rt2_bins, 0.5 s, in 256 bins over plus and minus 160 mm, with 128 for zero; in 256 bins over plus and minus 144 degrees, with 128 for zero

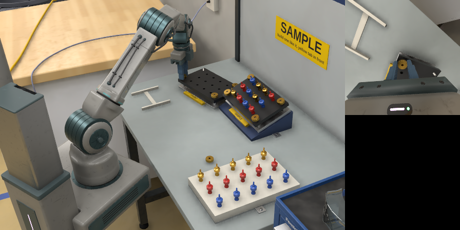R 661 91 863, 0 0 -100, 99 17 0, 25. Base. Camera -667 -939 1782, 64 53 -55, 60 -80 -7

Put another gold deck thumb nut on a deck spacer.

0 128 129 128 128 128 73 255 128 128 128
